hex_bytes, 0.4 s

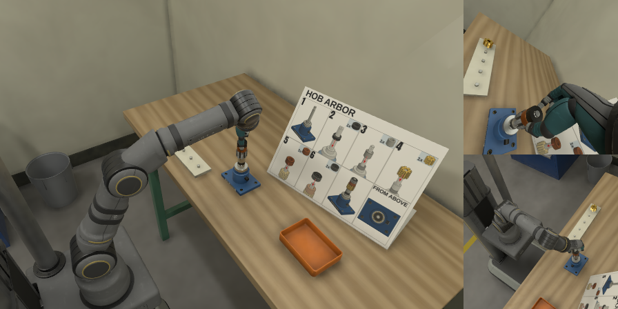R 40 620 783, 0 100 0, 15 0 99, 19, tips 13 17 105, 13 61 105, 5 37 62. Base. Camera 781, 1 65 76, 100 -1 0

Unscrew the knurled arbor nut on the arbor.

8078037FF80980FDF1C2F800800800800800800800800800800800800
